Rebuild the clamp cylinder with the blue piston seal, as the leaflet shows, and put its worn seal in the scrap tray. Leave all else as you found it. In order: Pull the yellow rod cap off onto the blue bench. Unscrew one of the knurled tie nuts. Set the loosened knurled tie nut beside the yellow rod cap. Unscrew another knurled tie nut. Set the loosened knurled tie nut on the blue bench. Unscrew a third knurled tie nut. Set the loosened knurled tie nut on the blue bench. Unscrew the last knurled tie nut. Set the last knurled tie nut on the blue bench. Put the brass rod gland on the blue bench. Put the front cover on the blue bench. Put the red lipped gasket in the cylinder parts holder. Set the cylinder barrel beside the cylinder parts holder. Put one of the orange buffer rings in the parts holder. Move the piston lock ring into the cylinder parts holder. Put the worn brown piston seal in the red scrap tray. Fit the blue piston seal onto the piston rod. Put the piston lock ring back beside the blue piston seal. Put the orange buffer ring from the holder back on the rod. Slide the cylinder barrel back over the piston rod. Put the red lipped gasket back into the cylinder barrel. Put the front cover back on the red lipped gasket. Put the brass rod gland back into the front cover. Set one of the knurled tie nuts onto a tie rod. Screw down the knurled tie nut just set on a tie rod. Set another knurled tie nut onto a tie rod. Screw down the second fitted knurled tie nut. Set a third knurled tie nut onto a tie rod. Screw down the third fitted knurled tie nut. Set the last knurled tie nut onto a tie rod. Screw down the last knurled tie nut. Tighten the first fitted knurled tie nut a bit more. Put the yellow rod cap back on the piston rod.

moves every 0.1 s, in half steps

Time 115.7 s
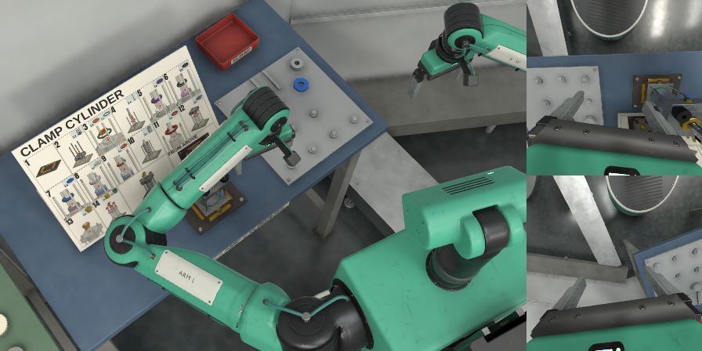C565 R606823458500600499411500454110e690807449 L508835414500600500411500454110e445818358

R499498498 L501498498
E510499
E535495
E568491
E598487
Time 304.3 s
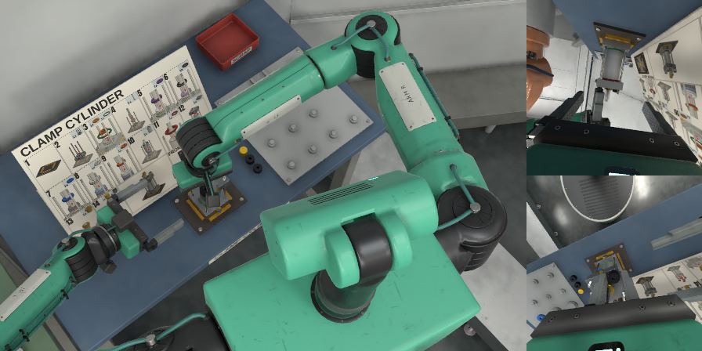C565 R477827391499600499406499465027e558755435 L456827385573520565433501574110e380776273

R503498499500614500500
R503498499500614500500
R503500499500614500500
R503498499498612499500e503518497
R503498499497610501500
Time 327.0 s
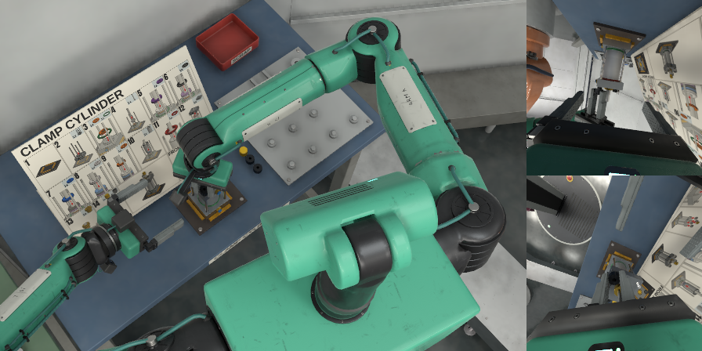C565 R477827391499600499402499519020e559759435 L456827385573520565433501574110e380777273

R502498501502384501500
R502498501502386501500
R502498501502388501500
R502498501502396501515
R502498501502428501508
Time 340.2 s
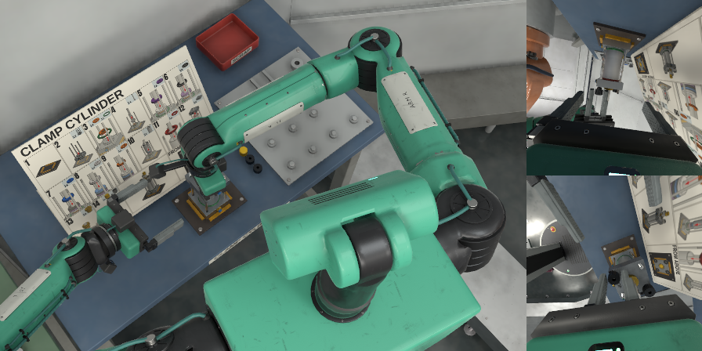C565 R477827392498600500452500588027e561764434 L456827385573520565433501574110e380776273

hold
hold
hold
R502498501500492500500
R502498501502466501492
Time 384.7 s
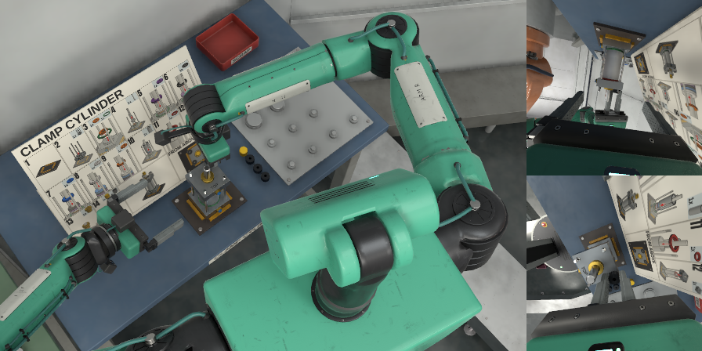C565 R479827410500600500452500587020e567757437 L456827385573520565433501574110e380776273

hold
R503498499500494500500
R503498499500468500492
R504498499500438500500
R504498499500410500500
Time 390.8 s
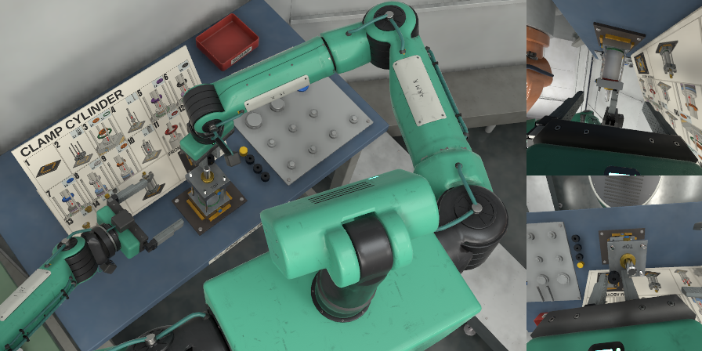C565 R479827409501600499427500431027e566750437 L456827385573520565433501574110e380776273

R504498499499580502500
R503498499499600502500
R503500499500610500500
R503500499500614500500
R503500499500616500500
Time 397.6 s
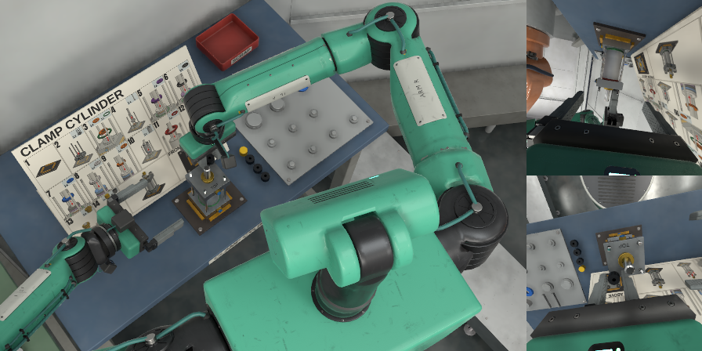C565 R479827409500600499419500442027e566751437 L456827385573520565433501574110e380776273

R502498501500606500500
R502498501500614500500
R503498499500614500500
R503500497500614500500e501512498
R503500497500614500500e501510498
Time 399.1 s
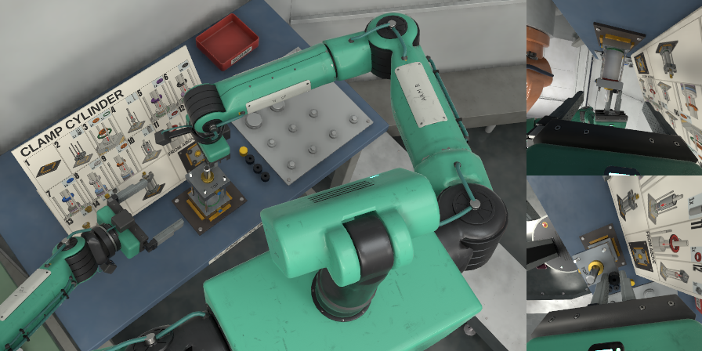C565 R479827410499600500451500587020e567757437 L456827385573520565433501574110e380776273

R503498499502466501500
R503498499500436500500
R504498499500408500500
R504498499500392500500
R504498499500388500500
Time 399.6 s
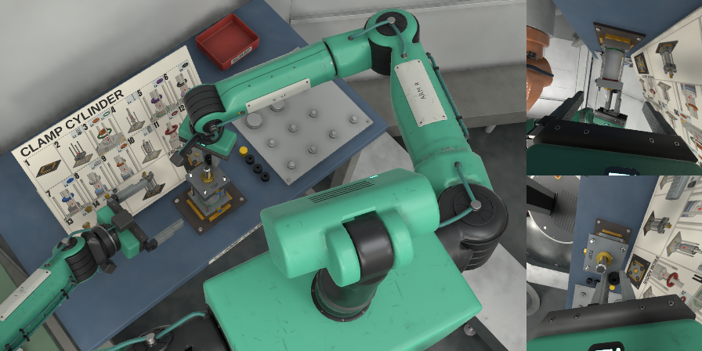C565 R479827409499600499405500532020e567755437 L456827385573520565433501574110e380776273

R504498501500386500500
R504498501500386500500
R502500501500386500500
R502498501500390500500
R504498501500404500514
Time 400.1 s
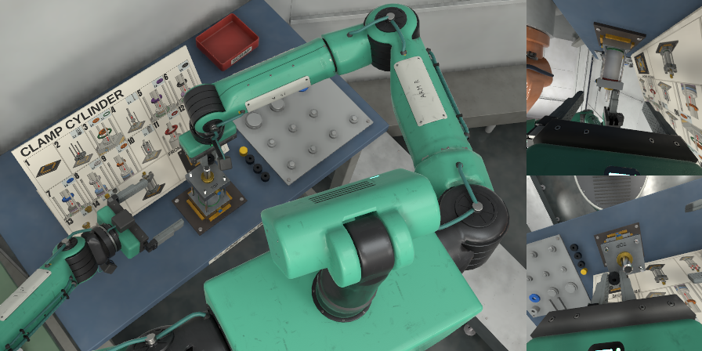C565 R479827409500600499423500437020e566751437 L456827385573520565433501574110e380776273

R504498501500442500507
R502498501500478500500
R503498499
R503498497502508501500
R503498499502534501500
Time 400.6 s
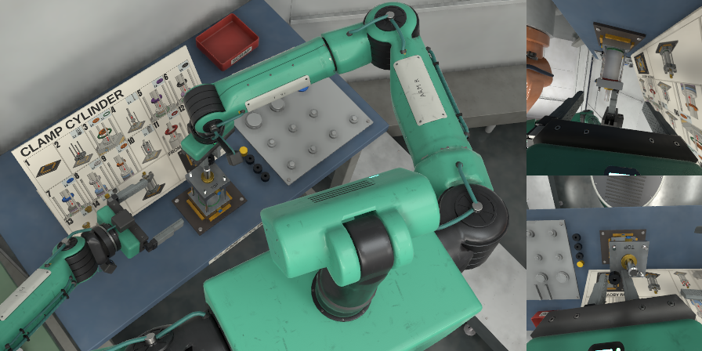C565 R480827409500600500431500427027e566751437 L456827385573520565433501574110e380776273

R503498499500564500500e500504500
R503498499499592502500e500506500
R503498499499608502500
R503500499500614500500
R503500497500614500500
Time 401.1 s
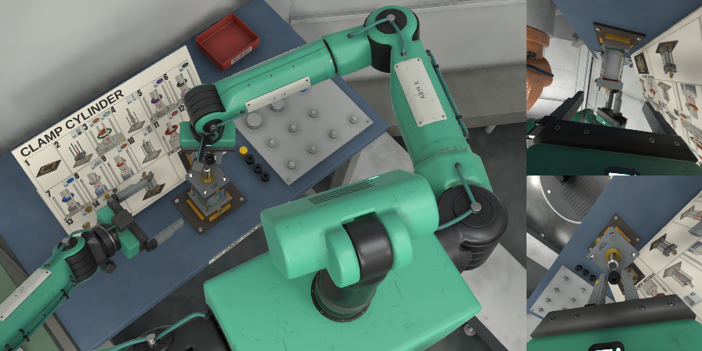C565 R479827410500600500400500508027e567753437 L456827385573520565433501574110e380776273

R503498497500614500500
R503498499499614502500
R503498499500610500500
R503498499500596500500
R503498499500558500500
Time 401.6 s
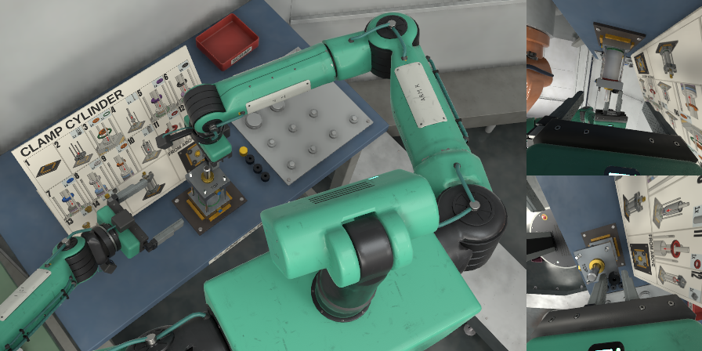C565 R479827410499600500448500585027e567757437 L456827385573520565433501574110e380776273

R503498499
hold
R503498499500500500487
hold
hold
hold
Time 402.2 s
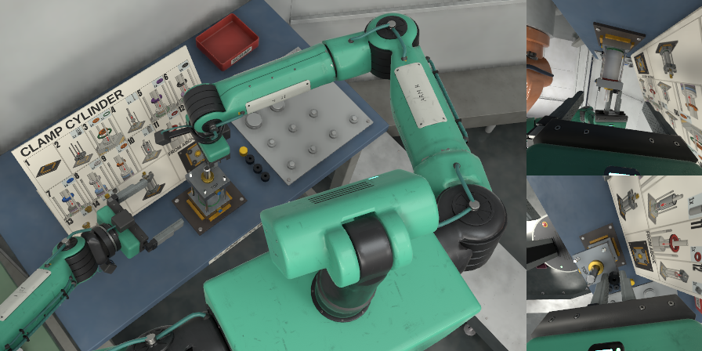C565 R479827410500600500451500587020e567758437 L456827385573520565433501574110e380776273

R503498499502492501492
R503498499502466501500
R503498499500436500500
R503498499500408500500e497484501
R502500501500392500500e495480503
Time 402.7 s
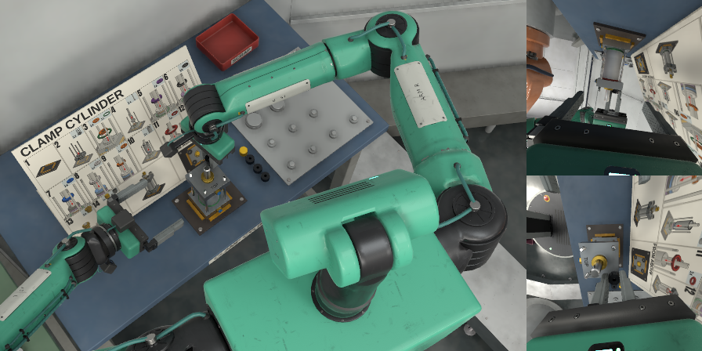C565 R479827410500600500420500559020e567756437 L456827385573520565433501574110e380776273

R504500501500388500500e497480503
R504500501500386500500
R504500501500386500500
R503500499500386500500
R502500501500390500500
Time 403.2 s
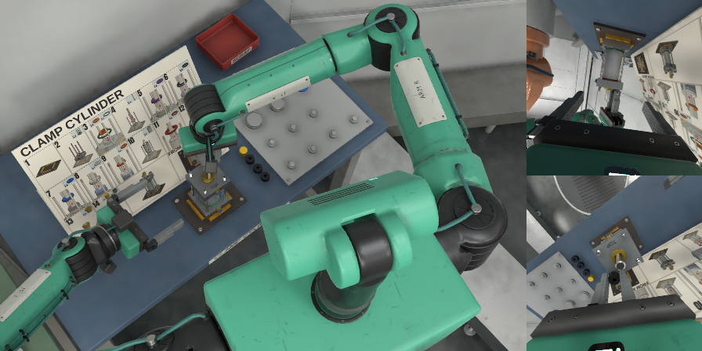C565 R479827409500600499408500461020e566751437 L456827385573520565433501574110e380776273

R502500501500402500500
R503496499500442500500
R503494499500480500500
hold
hold
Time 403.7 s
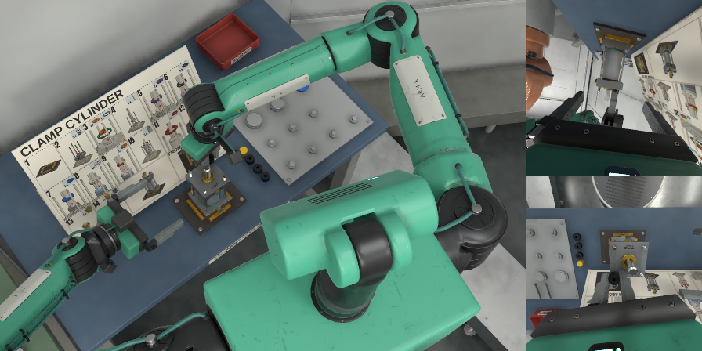C565 R479827409501600499435500424020e566750437 L456827385573520565433501574110e380776273

R503496499
R503492499
R503488499
R503486499
R503486499
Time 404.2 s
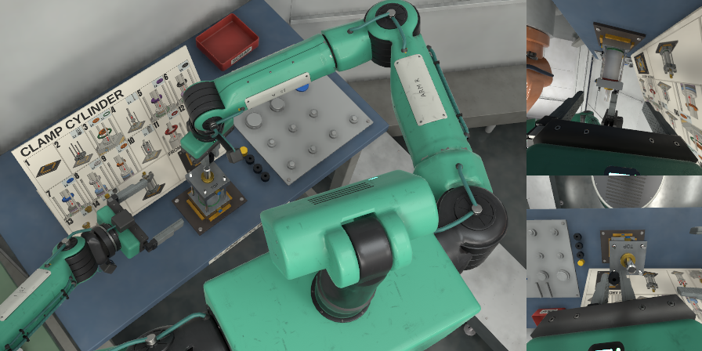C565 R479824409500600499434500425020e566749437 L456827385573520565433501574110e380776273

R503486499
R504486499
R504480499
R506472500
R513460500
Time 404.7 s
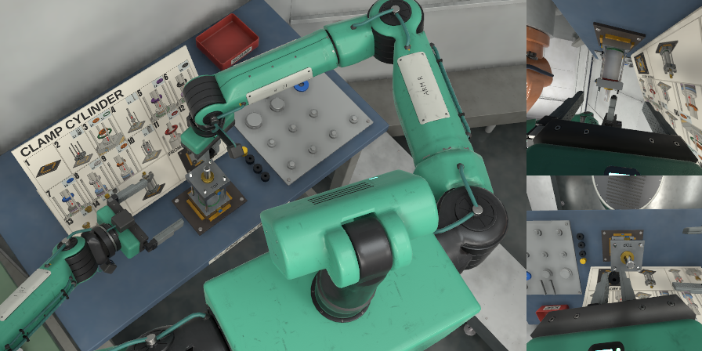C565 R480819409500600499434500424020e567747438 L456827385573520565433501574110e380776273

R525454500500502500500
R550468502500508500500
R574488506500512500500
R585502505500512500500e580494506
R585506505500512500500e577494503
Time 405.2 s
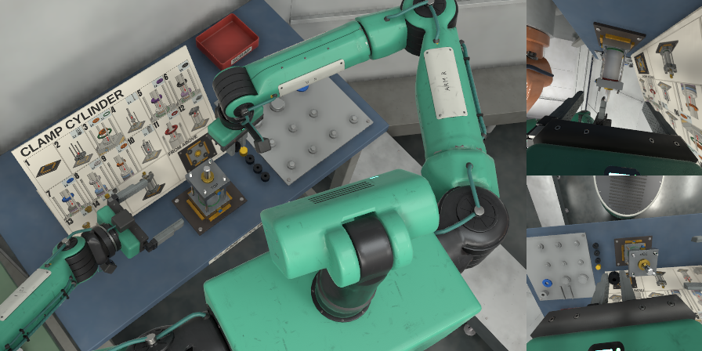C565 R496814411500600499429500430020e581743439 L456827385573520565433501574110e380776273

R581512504500514500500
R579520504498514499500
R567538502498510499500
R556560498
R537574491501502498500
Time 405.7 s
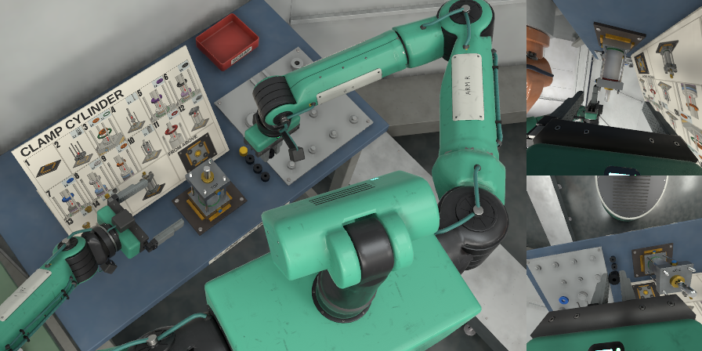C565 R513825411500600499423499436020e599747438 L456827385573520565433501574110e380777273

R520578490
R514578490
R513576494
R511578493e496538494
R508578494e492538493
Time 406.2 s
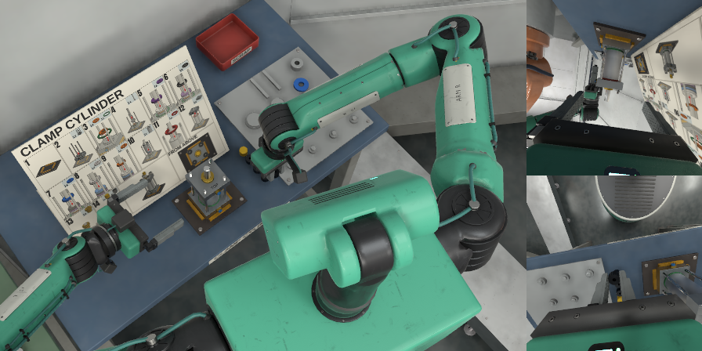C565 R516846410501600499423500437020e599758437 L456827385573520566433501574110e380776273

R506572496e492536493
R503564497e491534495
R503542499
R503524499
R503510499
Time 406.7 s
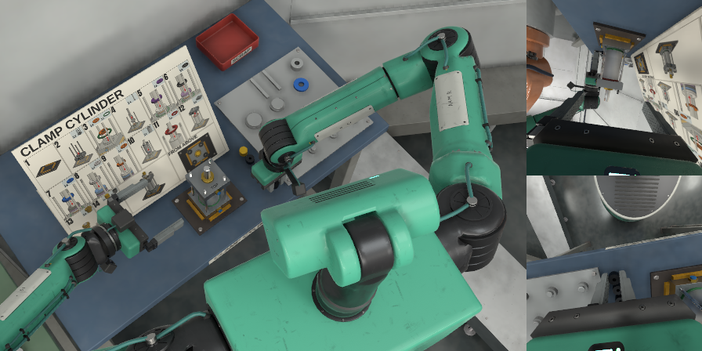C565 R516859409501600499423500437020e597765436 L456827385573520565433501574110e380776273

hold
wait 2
R500500500
R500504500
R500504500
hold
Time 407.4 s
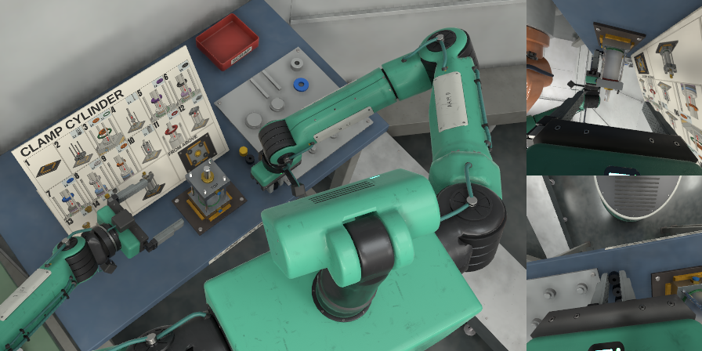C565 R516860410501600499423500437020e597766435 L456827385573520565433501574110e380776273

R503500499
R503500499
hold
R500500500
hold
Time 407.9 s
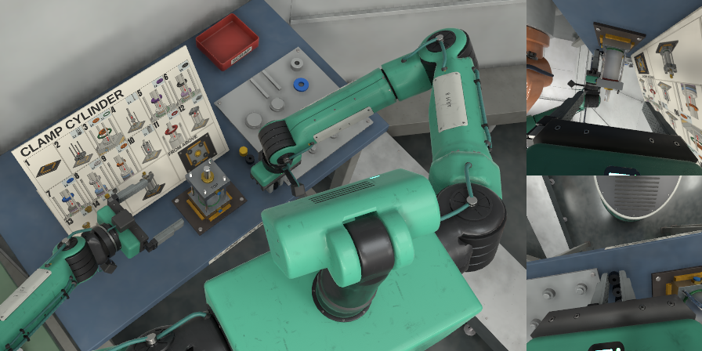C565 R516860410501600499423500437020e596766435 L456827385573520565433501574110e380776273

R500500500
R500500500
R501502498
hold
R503500499
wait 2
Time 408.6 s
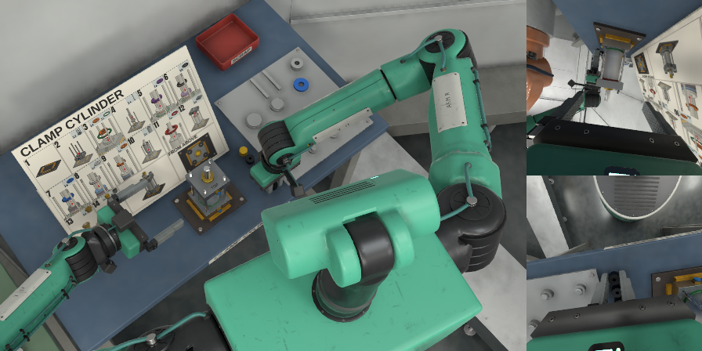C565 R516861410501600499423500437020e596767435 L456827385573520565433501574110e380776273

hold
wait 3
R503498499500500500515
R503498499502500501509
hold
hold
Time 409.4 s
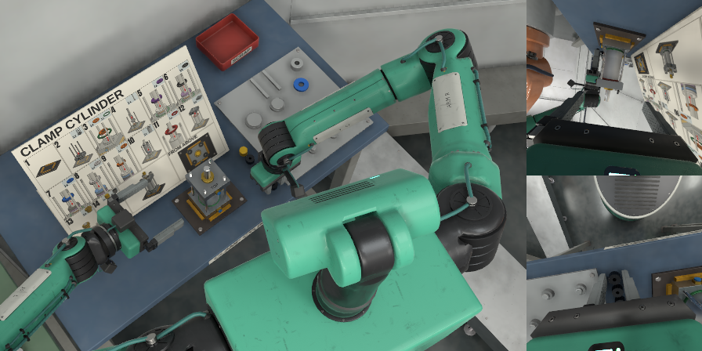C565 R516861410500600500423500437029e596766435 L456827385573520565433501574110e380776273

hold
hold
R501486498499500502511
R501472498
R503452499
R503438497
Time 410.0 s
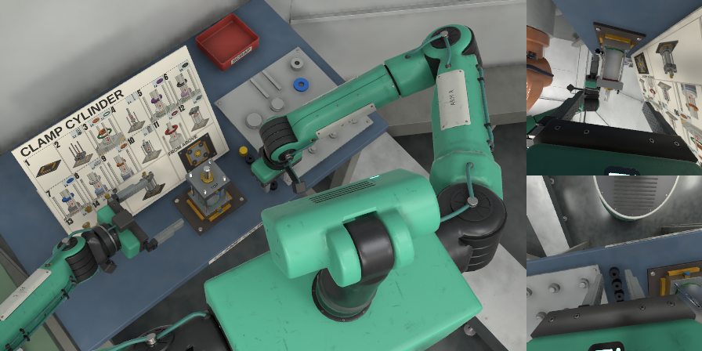C565 R516854410500600500423499437040e598764436 L456827385573520565433501574110e380776273

R503424499
R500414500
R496410501
R489410501
R481416500
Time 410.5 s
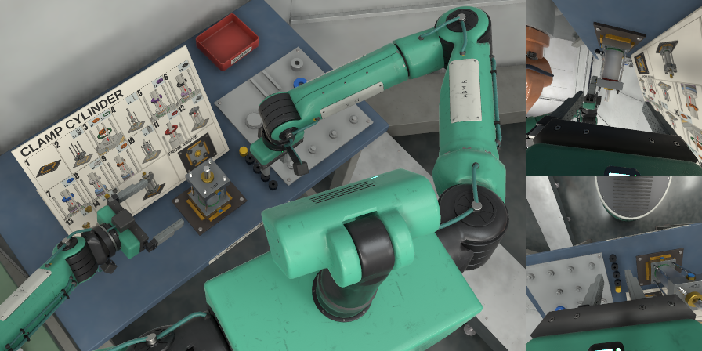C565 R514831410499600500423499437040e600753438 L456827385573520565433501574110e380776273

R475420500
R465422497e466456507
R458426492
R442446485
R429470478
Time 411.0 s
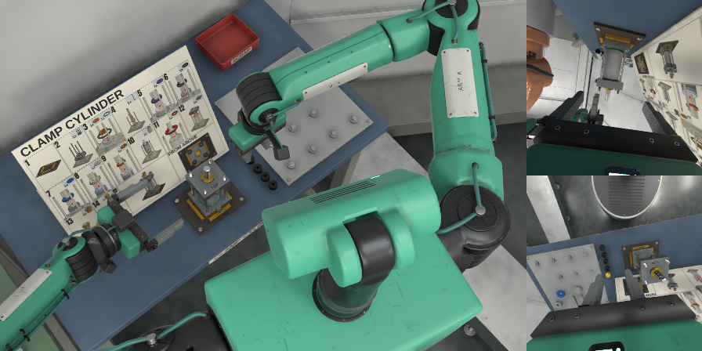C565 R502814408500600499423499437040e590743439 L456827385573520565433501574110e380776273

R420486475
R417494476500500500500
R419498472
R423502472
R446520478
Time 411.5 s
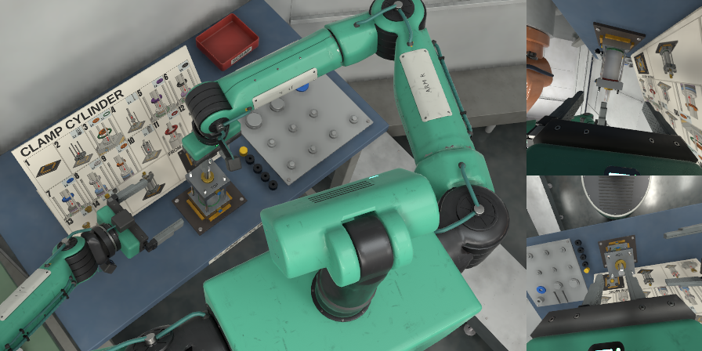C565 R480814401500600499423500437040e567744438 L456827385573520565433501574110e380776273

R472540488
R493542496e485522495
R503530499e494512498
R504514499
hold
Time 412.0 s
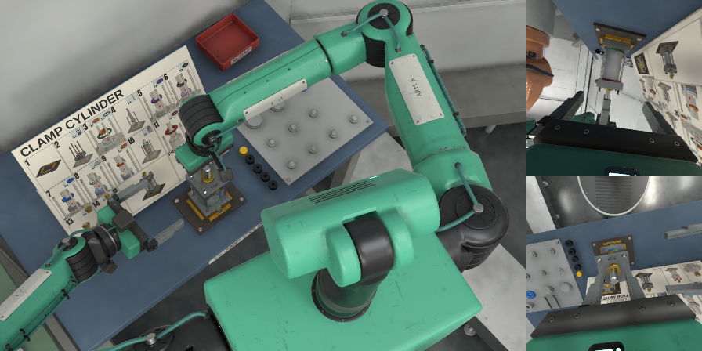C565 R478822400500600499423500437040e562748437 L456827385573520565433501574110e380776273

hold
hold
R504502499
R502504501
R504508501
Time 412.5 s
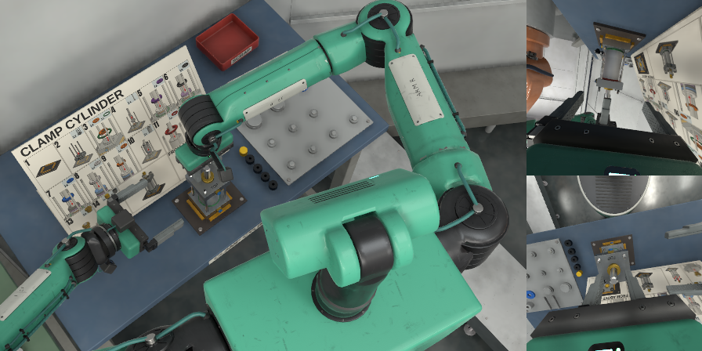C565 R478822400500600499423499437040e562748437 L456827385573520565433501574110e380776273

R504510499
R504512499
R504514499
R503516499
R503516499
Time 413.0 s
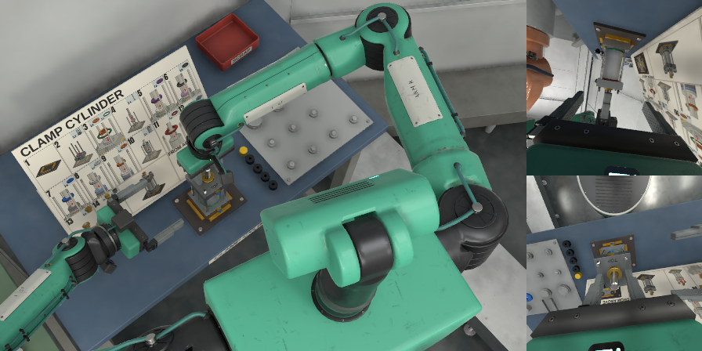C565 R478827400500600499423500437040e562750436 L456827385573520565433501574110e380776273

R503512497
R503510497
R503508499
R503506499
hold
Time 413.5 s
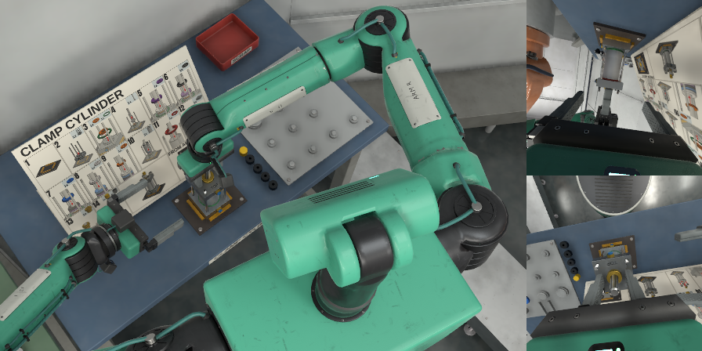C565 R478829400500600499423500437040e562752436 L456827385573520565433501574110e380776273

hold
hold
R503498499500500500495
hold
hold
R503498499500500500495
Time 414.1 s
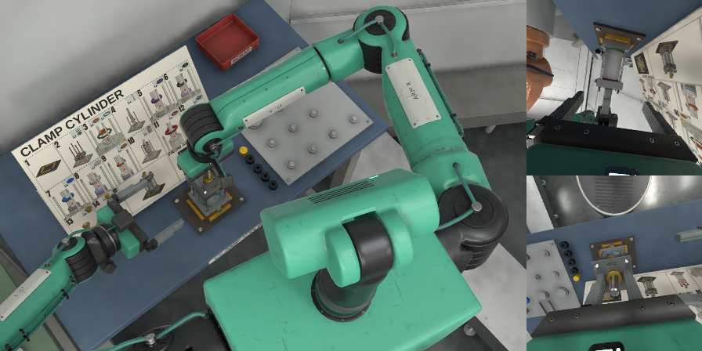C565 R478829400500600499423500437030e562752436 L456827385573520565433501574110e380776273

hold
R503498499500500500495
hold
R504498499500500500495
hold
R503498499500500500495
hold
R503498499500500500504
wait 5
R502496501
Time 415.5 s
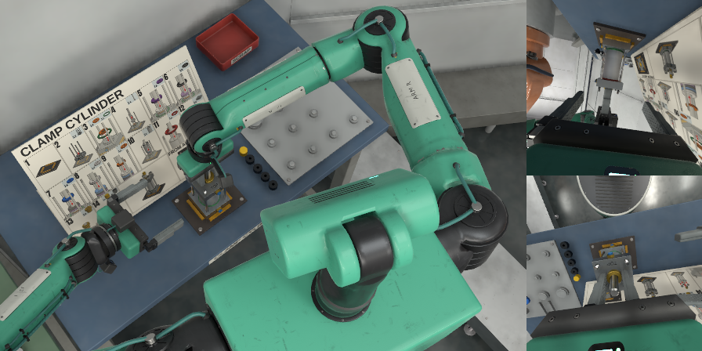C565 R478829400501600499423500437027e562752436 L456827385573520565433501574110e380776273

R502494501
R504490499
R504490499
R503492499
R503492499
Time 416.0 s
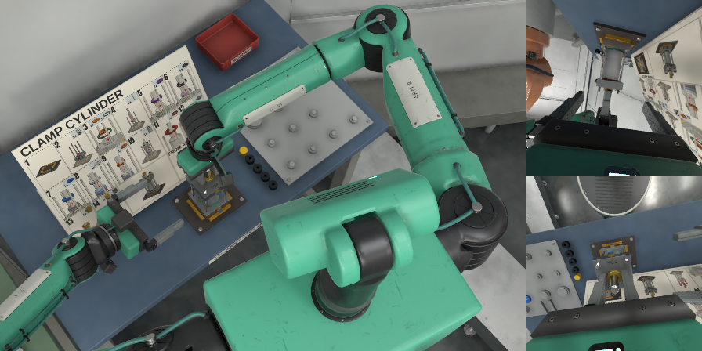C565 R479828400500600499423500437027e562751436 L456827385573520565433501574110e380776273

R503492499
R503494499
hold
hold
hold
R503494499
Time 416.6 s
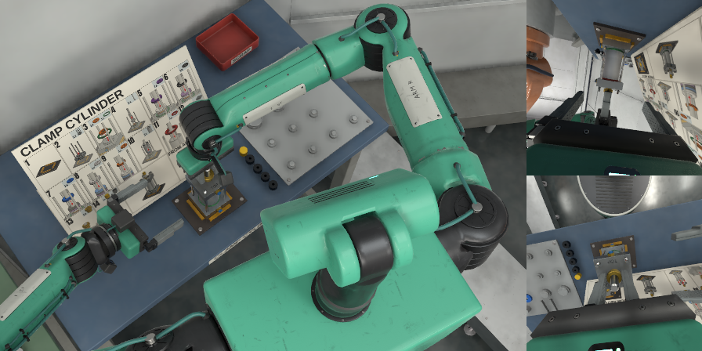C565 R478827400501600499423500437027e562751436 L456827385573520565433501574110e380776273

R503492499
R503488499
R504484499
R504480499501498503500
R503480499
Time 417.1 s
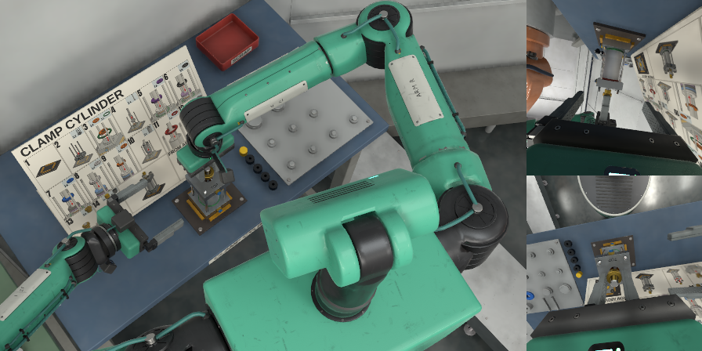C565 R479823400500600500423499436027e563749437 L456827385573520565433501574110e380776273

R502478501500500500500
R501476498
R501478498
R501480496
R503480499
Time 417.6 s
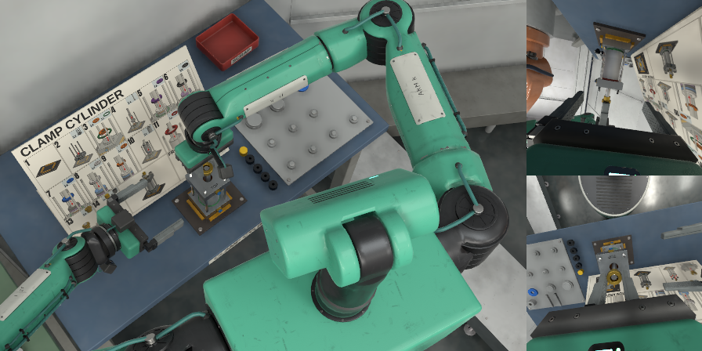C565 R478818400500600499423500436027e562746437 L456827385573520565433501574110e380776273

R504480499
R504478499
R504478499
R503480499
R503480499
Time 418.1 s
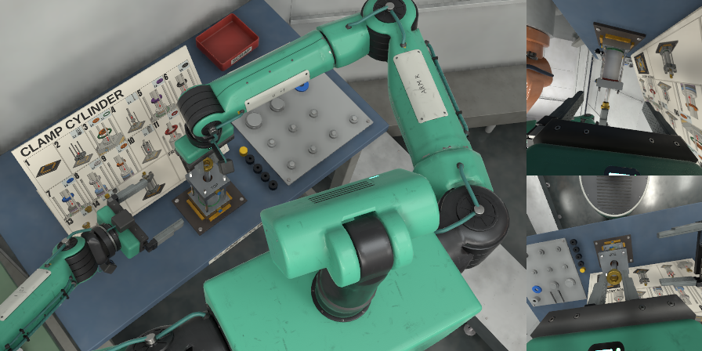C565 R478813400500600499423500436027e563744437 L456827385573520565433501574110e380776273

R503480499
R503482499
R503488499
R503492499
hold
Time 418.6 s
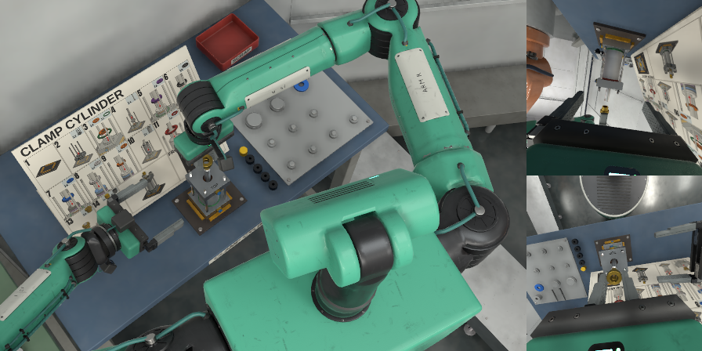C565 R478810400500600499423500436027e563742437 L456827385573520565433501574110e380776273

hold
hold
R514498509
R525498519
R537498529
R546500539
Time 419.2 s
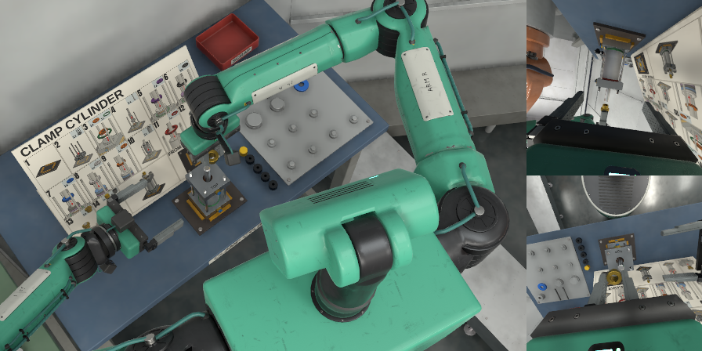C565 R482810404500600499423499436027e568742438 L456827385573520565433501574110e380776273

R555500550
R559500556
R564500560
R565500562e573492502
R563506564
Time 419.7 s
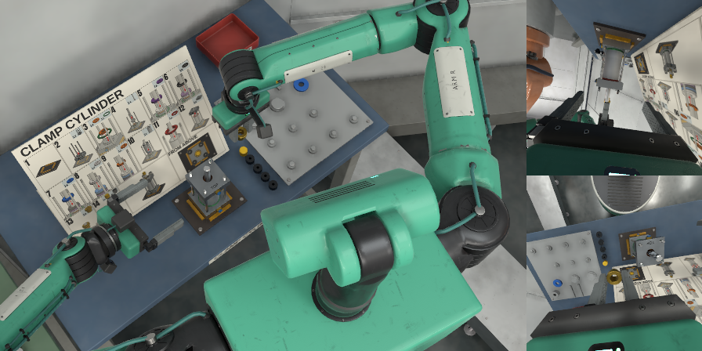C565 R497811419500600499423499436027e588741439 L456827385573520565433501574110e380776273

R557512562
R553530554
R548544546
R536560536
R526570528
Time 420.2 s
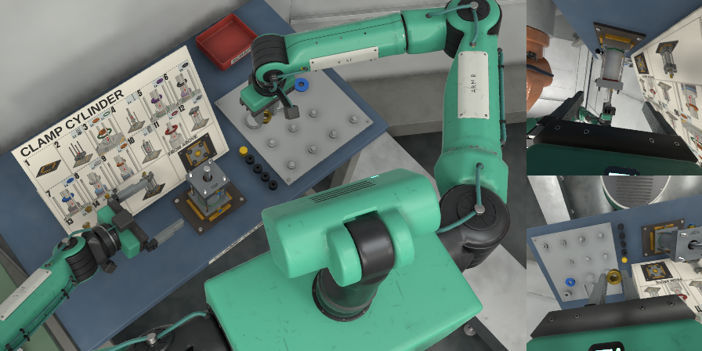C565 R510820433500600499423499436027e601745438 L456827385573520565433501574110e380776273

R522576522
R521576520
R518578517e501532496
R516582514
R508574507
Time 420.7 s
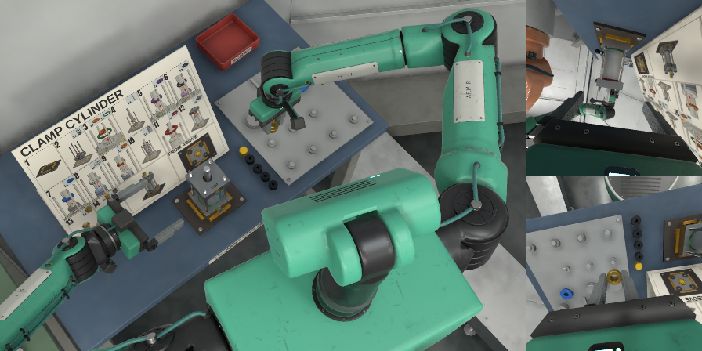C565 R515841438500600499423499436027e603755437 L456827385573520565433501574110e380776273

R504562501
R501542498
R501528496
R501514496
hold
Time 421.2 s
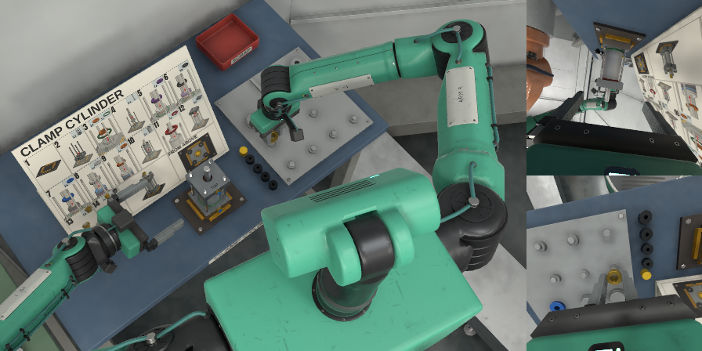C565 R515853438500600499423500436027e601760436 L456827385573520565433501574110e380776273

hold
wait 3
R503500499
R503504499
R503506499
R503504499
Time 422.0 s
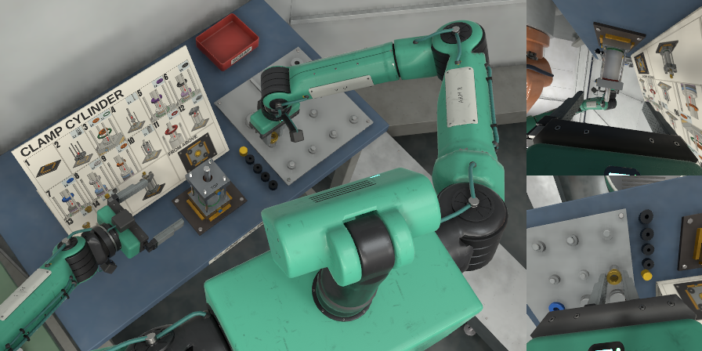C565 R515853438500600499423500436027e601761436 L456827385573520565433501574110e380776273

R503504499
hold
R501502498
hold
hold
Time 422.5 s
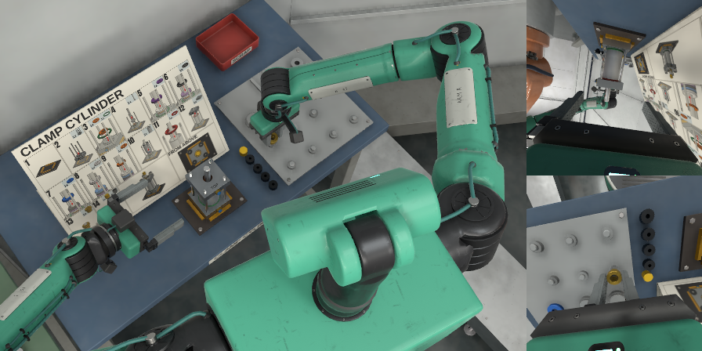C565 R515855438500600499423500436027e600761436 L456827385573520565433501574110e380776273

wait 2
R503500497
hold
R503502499
hold
R500500500
